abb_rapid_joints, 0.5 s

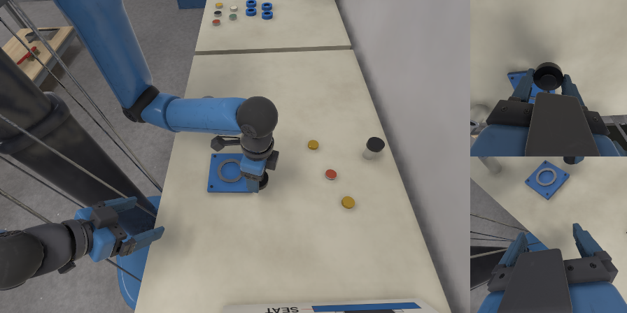R joints -29 -30 132 38 -78 -58, 237 24 127, 4 70 -71, 100 -5 0, 94. L joints 13 -10 121 0 -111 7, 356 280 79, 0 0 -100, 34 -94 0, 58. Torso joints 762. Base. Camera 540 35 634, -40 39 -83, 76 64 -7
T_ROB_R: MoveAbsJ [-29.1,-29.9,132.4,37.7,-77.6,-57.9], vmax, fine, tool0;
T_ROB_R: g_MoveTo 94.0;
T_ROB_L: MoveAbsJ [13.2,-10.1,121.2,0.0,-110.9,6.9], vmax, fine, tool0;
T_ROB_L: g_MoveTo 57.5;
Set_torso [761.8];
Set_base [0.0,0.0,0.0];

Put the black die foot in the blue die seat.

T_ROB_L: MoveAbsJ [17.5,-23.2,130.9,-0.1,-107.7,2.6], vmax, fine, tool0;
T_ROB_L: g_MoveTo 47.5;
